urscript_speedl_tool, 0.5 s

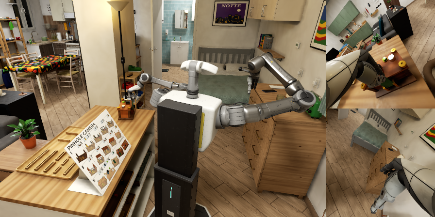R 610 482 1350, 0 100 0, 49 0 87, 104, tips 9 -10 133, 25 112 135, 7 113 135, -11 113 131. L -261 673 1612, -7 100 -2, 99 7 9, 0, tips 17 -41 134, 18 -53 135, 7 -49 68, -12 -47 60. Base. Camera 808, 0 42 91, 100 0 0

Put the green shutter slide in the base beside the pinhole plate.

speedl(in_tool([0.000, 0.000, 0.000, 0.00, 0.00, 0.00]), a=5) # right
rq_move(0) # right
set_thumb([0.000, 0.000, 0.000]) # right
set_index([0.000, 0.000, 0.000]) # right
set_middle([0.000, 0.000, 0.000]) # right
set_ring([0.000, 0.000, 0.000]) # right
speedl(in_tool([0.002, 0.001, 0.009, 0.02, -0.28, 0.02]), a=5) # left
rq_move(255) # left
set_thumb([-0.008, 0.034, 0.019]) # left
set_index([-0.008, -0.033, 0.024]) # left
set_middle([0.000, 0.000, 0.000]) # left
set_ring([0.000, 0.000, 0.000]) # left
set_base([0.000, 0.000, 0.000])
